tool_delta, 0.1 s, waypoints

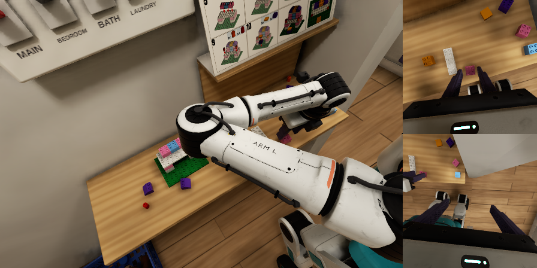R 520 370 462, 0 100 0, 92 0 39, 128. L 215 600 398, -9 97 24, 94 0 33, 46. Base. Camera 652, -11 82 57, 99 13 0

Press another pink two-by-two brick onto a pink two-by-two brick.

R500500500501500500500 L496500525500500500500 B500500500
